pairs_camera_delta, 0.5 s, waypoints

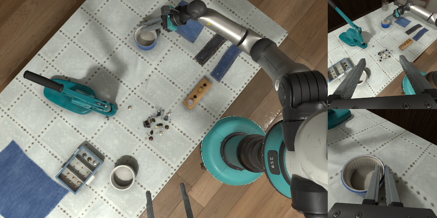R -77 -317 1059, -83 9 55, -3 -99 12, 9. L 5 220 718, -16 -68 71, 97 -23 0, 80. Camera 1805, 0 -11 -99

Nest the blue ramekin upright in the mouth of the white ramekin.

R: position x=-2 y=+8 z=-58 rotation rx=+0.3 ry=+0.0 rz=+0.2 grip=-9 | L: position x=+0 y=+0 z=+0
